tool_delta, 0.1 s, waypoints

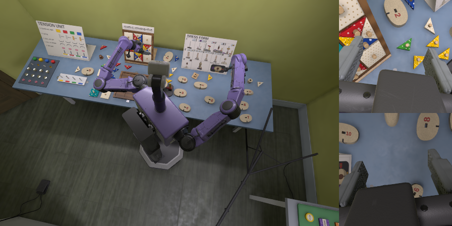R 505 1041 681, 42 91 5, 12 0 -99, 94. L -202 1082 971, 60 71 38, 54 0 -84, 94. Base. Camera 1331, -1 93 36, 100 1 0

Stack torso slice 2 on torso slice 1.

R501497501500500500500 L501500500499500501500 B499500544
